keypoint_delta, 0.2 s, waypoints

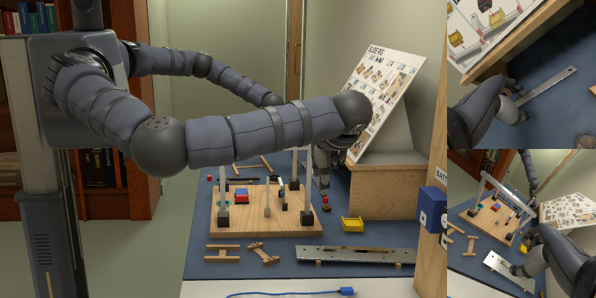R 191 339 834, 0 99 17, 2 -17 99, 41, tips 15 8 125, 15 86 126, 6 43 74, -10 40 66, -22 39 59. L 261 492 1393, 0 100 0, -100 0 -7, 35, tips 15 -22 125, 24 -71 125, 6 -72 126, -10 -40 66, -21 -39 59. Base. Camera 1362, -1 30 95, 100 2 0

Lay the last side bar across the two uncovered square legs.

R500500500500499504500501496t500500500i500500500m500500500r500500500l501500500 L506509499501500500501500500t500501500i500500501m500500500r500500500l500501499 B500500500
